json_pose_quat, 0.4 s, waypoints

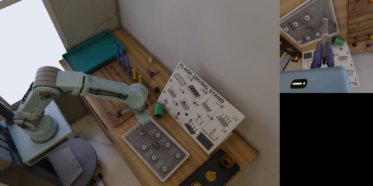R 485 -344 211, 2 0 -100, 10 99 0, 11. Base. Camera 245 -743 1145, 29 45 -84, 80 -60 -5
{"arm": {"position": [0.485, -0.344, 0.211], "rotation": [0.009, 0.050, 0.999, 0.002], "gripper": 0.011}, "base": [0.000, 0.000, 0.000]}

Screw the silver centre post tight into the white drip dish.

{"arm": {"position": [0.489, -0.350, 0.210], "rotation": [0.002, 0.462, 0.887, 0.005], "gripper": 0.000}}
